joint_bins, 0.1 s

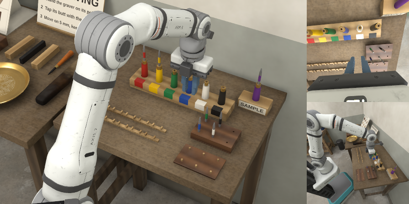R joints 43 23 96 0 61 -7, 453 -360 135, 0 1 -100, -59 -81 -1, 19. Torso joints 380. Base. Camera -566 -135 1039, 73 -8 -68, -12 -99 -1

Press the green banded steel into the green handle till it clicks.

134 131 127 128 126 122 46 128 128 128 128
